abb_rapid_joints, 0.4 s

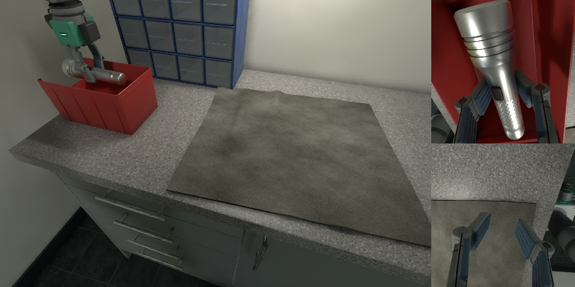R joints 156 43 28 117 -53 -69 -39, 419 -332 302, 0 0 -100, -98 17 0, 34. L joints 121 54 61 84 -72 -89 -67, 551 452 279, 0 0 -100, 100 -4 0, 24. Torso joints 280. Base. Head 14 44. Camera 123 21 537, 69 17 -70, 24 -97 0
T_ROB_R: MoveAbsJ [156.3,43.0,28.0,117.1,-52.6,-68.6,-38.7], vmax, fine, tool0;
T_ROB_R: g_MoveTo 34.3;
T_ROB_L: MoveAbsJ [121.4,53.9,61.3,83.6,-72.2,-89.5,-67.4], vmax, fine, tool0;
T_ROB_L: g_MoveTo 24.4;
Set_torso [280.2];
Set_base [0.0,0.0,0.0];
Set_head [14.1,44.1];

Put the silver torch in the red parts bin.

T_ROB_R: MoveAbsJ [156.3,43.1,27.9,117.1,-52.6,-68.5,-38.7], vmax, fine, tool0;
T_ROB_L: MoveAbsJ [115.7,55.5,59.5,87.1,-75.4,-81.9,-65.7], vmax, fine, tool0;
T_ROB_L: g_MoveTo 0.4;
Set_base [0.0,-0.1,0.0];
Set_head [14.0,44.3];
